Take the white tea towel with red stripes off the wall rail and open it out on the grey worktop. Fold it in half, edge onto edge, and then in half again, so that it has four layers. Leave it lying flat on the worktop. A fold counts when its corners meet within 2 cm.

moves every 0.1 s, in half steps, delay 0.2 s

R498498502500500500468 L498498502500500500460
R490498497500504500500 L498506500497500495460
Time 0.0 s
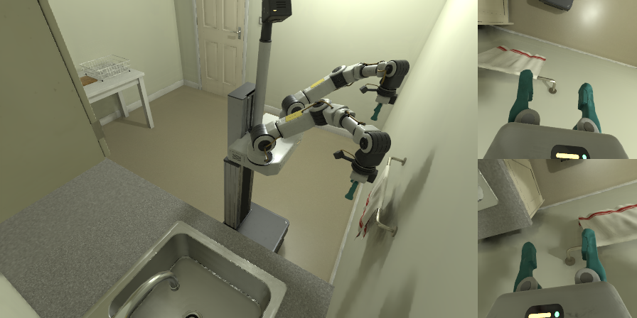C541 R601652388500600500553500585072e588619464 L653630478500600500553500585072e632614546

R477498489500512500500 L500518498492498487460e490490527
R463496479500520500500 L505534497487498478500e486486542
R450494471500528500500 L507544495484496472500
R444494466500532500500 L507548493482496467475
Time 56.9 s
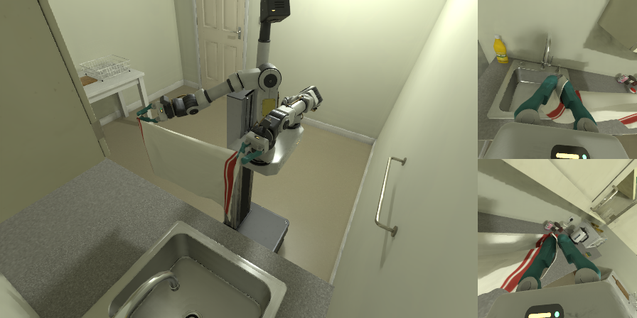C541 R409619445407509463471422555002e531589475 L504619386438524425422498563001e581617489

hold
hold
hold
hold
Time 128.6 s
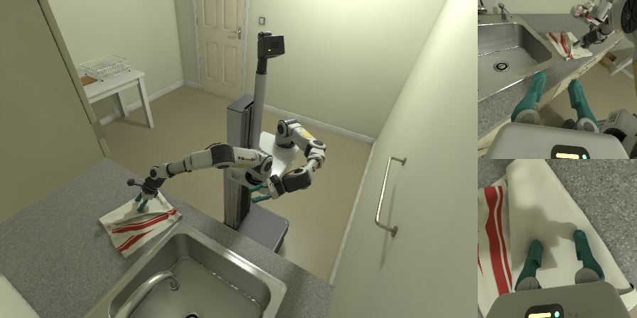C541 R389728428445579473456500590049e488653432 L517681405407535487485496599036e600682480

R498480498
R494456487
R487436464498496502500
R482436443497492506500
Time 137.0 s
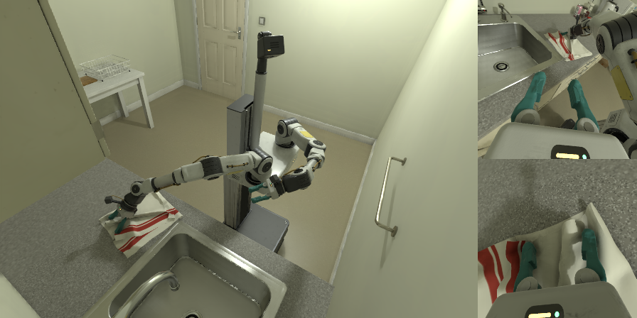C541 R371729400441567455439500579072e476671434 L517681405407535487485496599036e600682480

R521502477
R517502480
R512502489
R506498497
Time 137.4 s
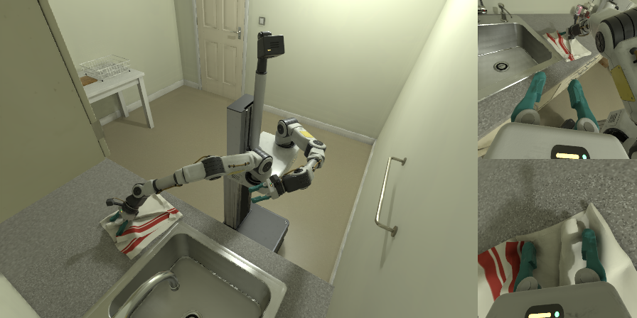C541 R374729396441567454439500579072e479669431 L517681405407535487485496599036e600682480

R502482500
R506462499
R524450489500504498500
R543454482503510496500
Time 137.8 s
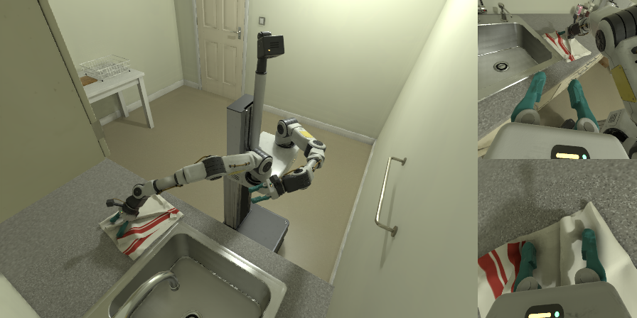C541 R375726396441567455439500579072e480667431 L517681405407535487485496599036e600682480

R545466478503510496500
R537480481503508496500
R522490489
hold
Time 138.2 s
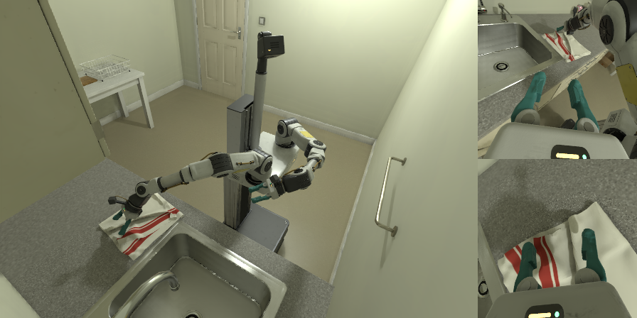C541 R383719392440569459443500582072e488660427 L517681405407535487485496599036e600682480

R502498502
hold
R502498502500500500465
R503500494500500498500
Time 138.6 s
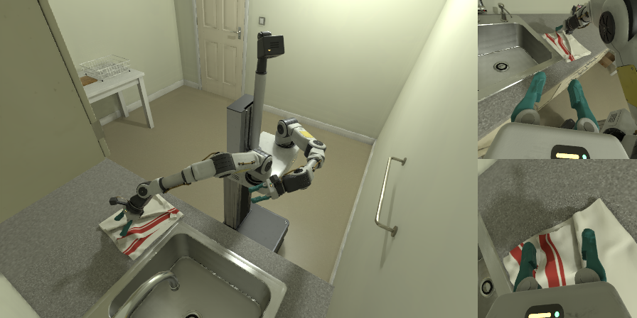C541 R383719391441570460444500583072e488659426 L517681405407535487485496599036e600682480

R504502482503498496500
R506504469505496495500
R507506461505494495500
R507516465505494495500
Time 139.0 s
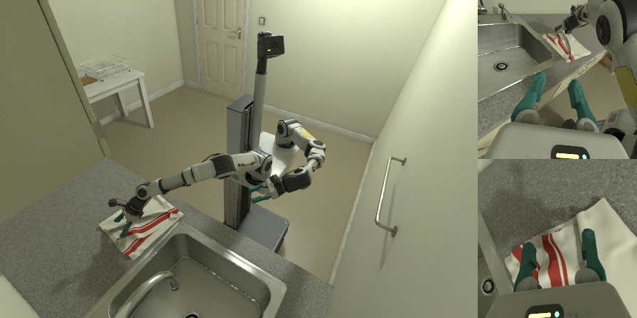C541 R384719388443572460443500582056e488662425 L517681405407535487485496599036e600682480

R507530477503494494500
R504534488
R503528496
R502516500
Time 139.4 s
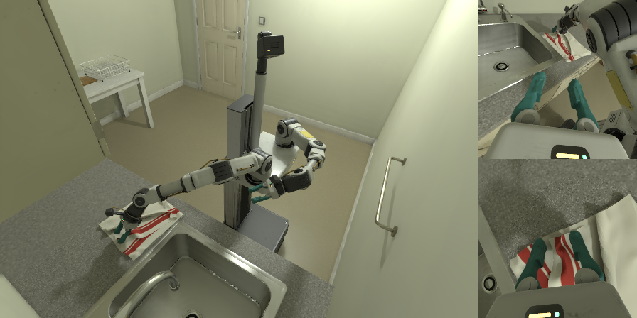C541 R385725382447575460440500580037e486667423 L517681405407535487485496599036e600682480

hold
R502500502
hold
hold
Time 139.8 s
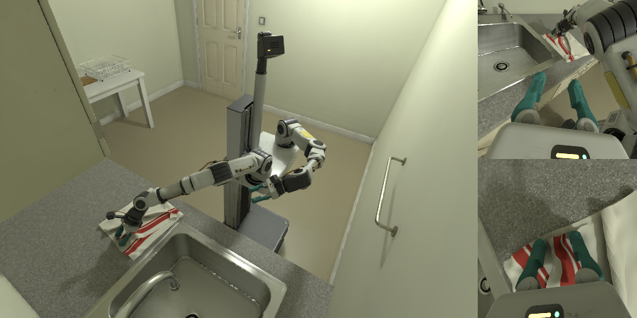C541 R385727382447575460440500580037e486668423 L517681405407535487485496599036e600682480

R504498503500500500463
hold
hold
hold
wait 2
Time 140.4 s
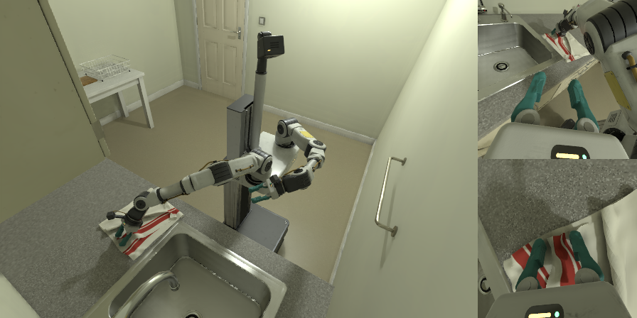C541 R385727382447575460440500580031e486668423 L517681405407535487485496599036e600682480

hold
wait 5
R510488489500496500500
R521478477500490500500
R531478466500484500500
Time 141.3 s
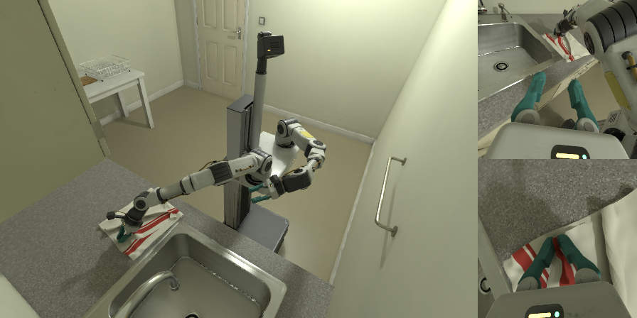C541 R385727382447575460440500580002e486668423 L517681405407535487485496599036e600682480

R537486463502478500500
R540498461502476498500
R537504463503476496500
R530504470503478496500
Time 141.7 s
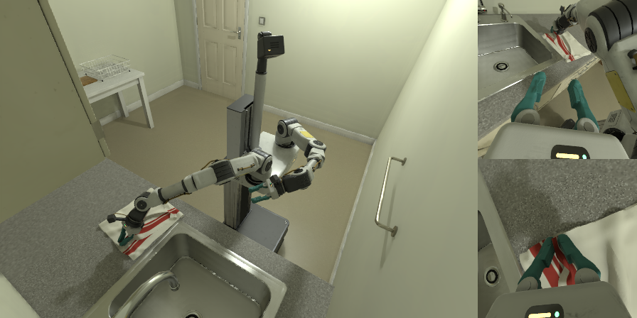C541 R391724374452575454430500572002e489665422 L517681405407535487485496599036e600682480

R523502479502484498500
R514500490500492498500
hold
hold
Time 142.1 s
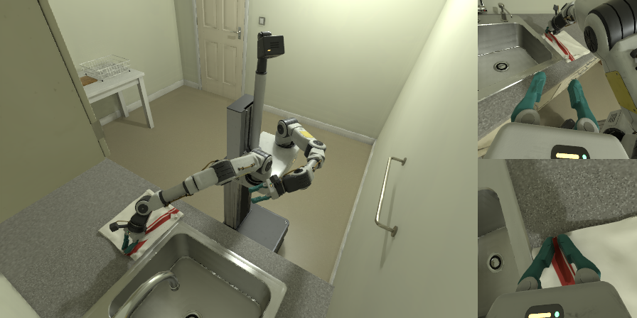C541 R397725368460577450422500562002e489665422 L517681405407535487485496599036e600682480

hold
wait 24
R502498502500500500540
R502498502500500500540
R502498502500500500540
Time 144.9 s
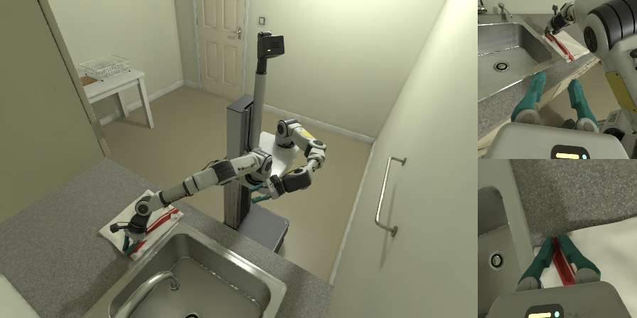C541 R397725368461577450421501562002e489665422 L517681405407535487485496599036e600682480

R502496502500500502540
R502496502500500502529
hold
hold
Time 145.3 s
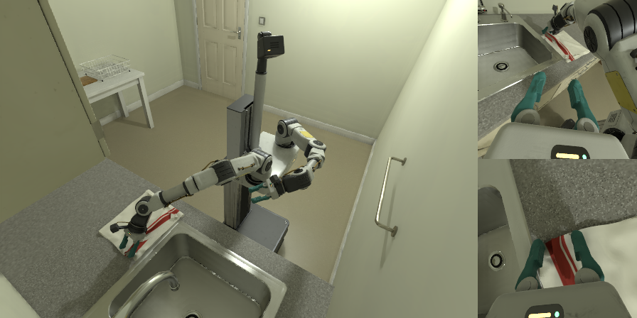C541 R397725368460577450421500562045e489665422 L517681405407535487485496599036e600682480

hold
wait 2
R504494503
R506476503
R507452505
